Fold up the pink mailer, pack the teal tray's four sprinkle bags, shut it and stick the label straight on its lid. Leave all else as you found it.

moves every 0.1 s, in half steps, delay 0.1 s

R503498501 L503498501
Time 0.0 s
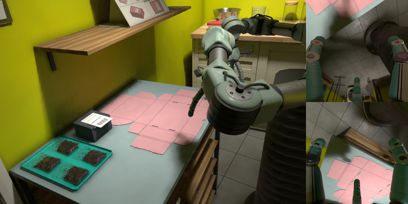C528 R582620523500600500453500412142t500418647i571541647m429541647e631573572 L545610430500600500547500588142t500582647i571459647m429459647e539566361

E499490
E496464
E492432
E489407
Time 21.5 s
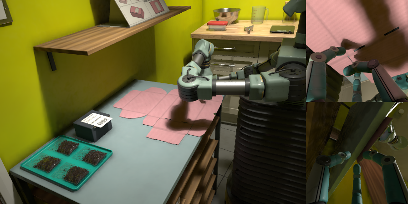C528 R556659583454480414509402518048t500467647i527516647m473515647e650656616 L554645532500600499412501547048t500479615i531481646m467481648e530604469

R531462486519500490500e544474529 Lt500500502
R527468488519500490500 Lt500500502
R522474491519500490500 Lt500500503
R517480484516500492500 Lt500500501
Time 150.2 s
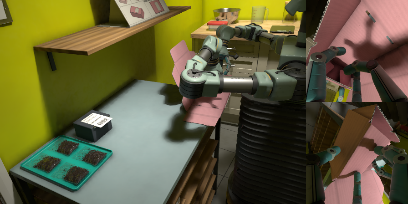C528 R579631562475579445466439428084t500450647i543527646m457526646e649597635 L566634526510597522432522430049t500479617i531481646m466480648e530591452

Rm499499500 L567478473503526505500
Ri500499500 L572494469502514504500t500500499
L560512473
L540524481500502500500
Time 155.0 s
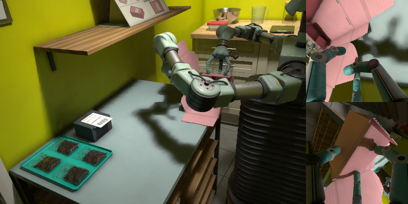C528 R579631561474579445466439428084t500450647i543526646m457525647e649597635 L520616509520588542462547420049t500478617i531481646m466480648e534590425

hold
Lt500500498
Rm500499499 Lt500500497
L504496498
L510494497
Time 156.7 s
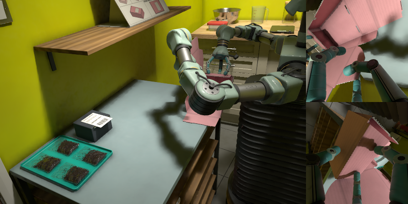C528 R579631561474579445466439428084t500450647i543526646m457525647e649597635 L532612505520588542462547420049t500478616i531481646m466480648e536590419

hold
R500504496505500497500 Lt500500501
R497510490509500495500 Lt500500502
R497514486512500493500
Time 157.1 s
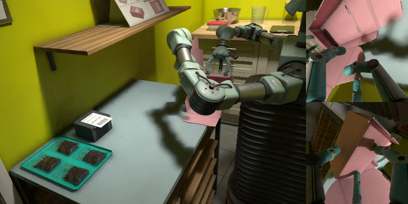C528 R578632561475581447466442426084t500450647i543526646m457525647e648596635 L533612505520588542462547420049t500478617i531481646m466480648e536590419

R497512486511500494500 Lt500500502
R500508491510500497500
Lt500500498
R502500499502500499500
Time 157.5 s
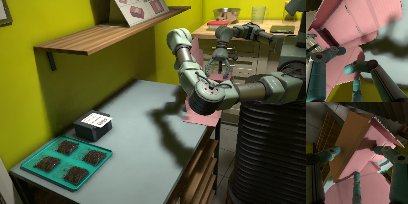C528 R578634559477585452464447423085t500450647i543526646m456525646e644595634 L532612505520588542462547420049t500478618i531481646m466480648e536590420

hold
Rm500499501
Rt500503500i498498500m502498500
R500506496505500497500t500505500i496497500m504497500 Lt500500501
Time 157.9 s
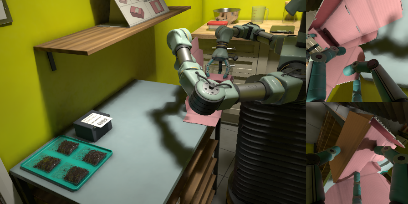C528 R578634559478585452464447423084t500451647i543525646m456525647e644595634 L532612505520588542462547420049t500478616i531481646m466480648e536590420

R499514494514500493500m504498500
R501520493520500491500t500502500m503499500 Lt500500502
R501520493522500491500t500511498i487492498m514492498 Lt500500502
R502514495517500493500t500519496i476486494m524486494
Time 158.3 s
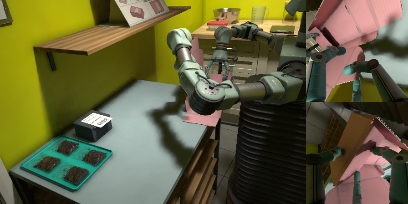C528 R578637559481590460462456418072t500457646i538522646m462523646e638592631 L532612505520588542462547420049t500478618i531481646m466480648e536590420

R501506497509500495500t500498500i501500500m500499500 Lt500500498
Rt500492501i510505502m490504502 Lt500500497
Rt500488502i517508503m484507503
Rt500495501i507503501m489505501
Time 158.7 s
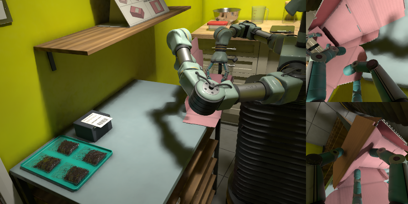C528 R578638559483592464461460417073t500455647i538522647m462523647e636591630 L532612505520588542462547420049t500478616i531481646m466480648e536590420

Rt500499500i501500500m493502500
Rt500502500 Lt500500501
Rm502499500
R504500500t500501500i498499500m504498500 Lt500500502
Rm505498500
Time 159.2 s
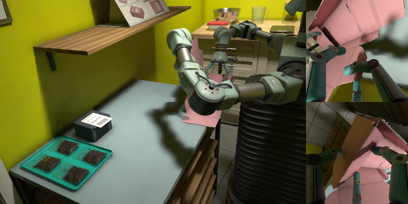C528 R578638559484592464461460417079t500455647i540524647m456524647e636591630 L532612505520588542462547420049t500478616i531481646m466480648e536590419

Ri498498500 Lt500501502
R503498501i498498500m504498500
Lt500500498
Ri498498500m503497500
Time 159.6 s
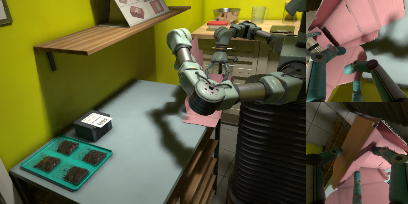C528 R578638559483592464461460417075t500455647i539523647m461524647e636591630 L532612505520588542462547420049t500479617i531481646m466480648e536590419

R503500501505500497500t500505500i494496500m506496500
R502504499515500494500i496497500m509494500 Lt500500499
R502510499524500490500t500505500i496497500m505496500
R502512499529500487500t500506500i496497500m505496500
R502512499527500488500i495497500 Lt500500501
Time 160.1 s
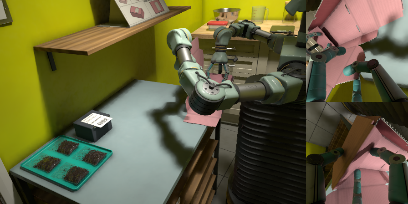C528 R578639559486595471460467414065t500460647i535521647m466521647e633588628 L533612505520588542462547420049t500478616i531481646m466480648e536590419

Rt500505499i494496499m506495498 Lt500500502
R503502501507500496500t500517494i478487492m523486491 Lt500500502
Rt500526490i469481484m532480483 Lt500500502
Rt500518493i479487490m521487490 Lt500500501
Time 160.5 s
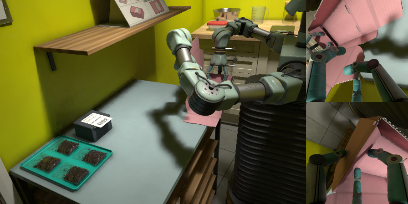C528 R578641559492598482459480411047t500467646i526516645m474516645e627584625 L532612505520588542462547420049t500479618i531481646m466480648e536590420

Rt500512497i494494498m507493498 Lt500500498
Rt500507499i505499504m495498504 Lt500500497
Rt500504500i509501505m491500505
R501498497t500502500i511502505m489502505
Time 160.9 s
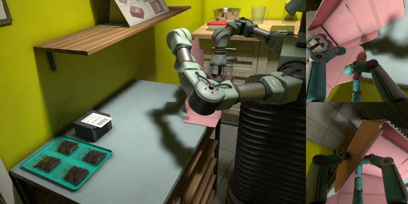C528 R578641559492598482459480411020t500473645i510510640m492510640e627584625 L532612505520588542462547420049t500478616i531481646m466480648e536590420

Rt500501500i510502504m490502504
Rt500501500i507502502m492501503 Lt500500501
R502498499t500500499i505501501m494501502
Rt500500499i504501501 Lt500500502
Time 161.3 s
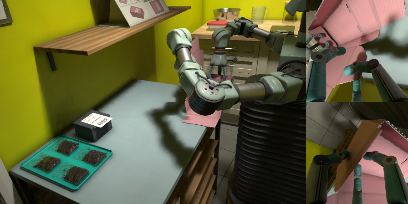C528 R578641559492598482459480411035t500471646i520513645m481513645e627584624 L532612505520588542462547420049t500478616i531481646m466480648e536590419

Ri503501501m496500501 Lt500500502
Rt500502500i501499500m499499500 Lt500500502
R503500501505500497500t500511497i489493495m510492495e494488492
R505504504512500496500t500522491i476485486m524484486 Lt500500498e502494499
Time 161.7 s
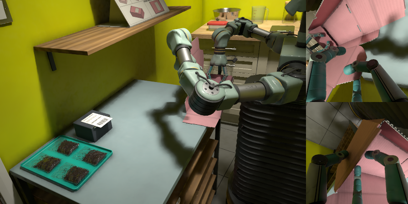C528 R578641559492598482459481411040t500471646i523514646m478515646e626583624 L532612505520588542462547420049t500478619i531481646m466480648e536590420

R505508504519500492500t500531484i466479476m534479475 Lt500500497
R506510503520500491500t500527486i476483482m525483481
R505508504516500492500t500523490i488488492m513487491
R504504503t500514495i495493498m506493497
